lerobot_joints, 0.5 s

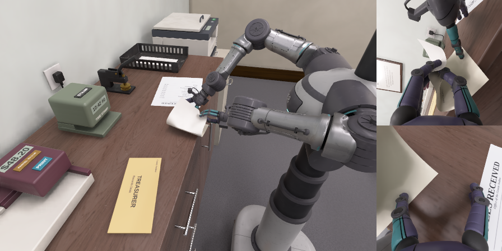R joints 109 33 34 95 18 12 1, 458 -142 14, 62 35 -70, 59 -80 12, 83, tips 0 -52 95, 8 49 97, -8 49 96. L joints 84 -19 47 86 7 103 -37, 377 -86 52, 100 -4 0, -1 -18 -98, 0, tips 0 1 97, 8 -2 97, -8 -3 98. Torso joints 310. Camera 266 555 524, 20 -76 -62, -97 -25 -1
{"right_j1.pos": 108.5, "right_j2.pos": 32.9, "right_j3.pos": 33.6, "right_j4.pos": 95.1, "right_j5.pos": 18.3, "right_j6.pos": 12.3, "right_j7.pos": 1.3, "right_grip.pos": 100, "right_thumb_x.pos": 0.0, "right_thumb_y.pos": -52.2, "right_thumb_z.pos": 94.8, "right_index_x.pos": 7.6, "right_index_y.pos": 49.0, "right_index_z.pos": 96.9, "right_middle_x.pos": -7.6, "right_middle_y.pos": 49.1, "right_middle_z.pos": 96.3, "left_j1.pos": 83.6, "left_j2.pos": -19.5, "left_j3.pos": 47.0, "left_j4.pos": 85.8, "left_j5.pos": 6.9, "left_j6.pos": 102.5, "left_j7.pos": -37.2, "left_grip.pos": 0, "left_thumb_x.pos": 0.0, "left_thumb_y.pos": 0.7, "left_thumb_z.pos": 96.9, "left_index_x.pos": 7.6, "left_index_y.pos": -1.9, "left_index_z.pos": 97.4, "left_middle_x.pos": -7.6, "left_middle_y.pos": -3.5, "left_middle_z.pos": 97.8, "t1.pos": 309.6}

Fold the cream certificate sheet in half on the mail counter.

{"right_j1.pos": 107.9, "right_j2.pos": 32.5, "right_j3.pos": 33.8, "right_j4.pos": 94.6, "right_j5.pos": 18.2, "right_j6.pos": 13.0, "right_j7.pos": 1.2, "right_grip.pos": 89, "right_thumb_x.pos": 0.0, "right_thumb_y.pos": -42.7, "right_thumb_z.pos": 98.6, "right_index_x.pos": 7.6, "right_index_y.pos": 49.0, "right_index_z.pos": 96.9, "right_middle_x.pos": -7.6, "right_middle_y.pos": 49.2, "right_middle_z.pos": 96.3, "left_j1.pos": 77.9, "left_j2.pos": -21.8, "left_j3.pos": 46.6, "left_j4.pos": 77.8, "left_j5.pos": 3.9, "left_j6.pos": 99.6, "left_j7.pos": -49.2, "left_grip.pos": 0, "left_thumb_x.pos": 0.0, "left_thumb_y.pos": -9.2, "left_thumb_z.pos": 91.6, "left_index_x.pos": 7.6, "left_index_y.pos": 5.5, "left_index_z.pos": 93.6, "left_middle_x.pos": -7.6, "left_middle_y.pos": 5.4, "left_middle_z.pos": 93.8, "t1.pos": 309.6}
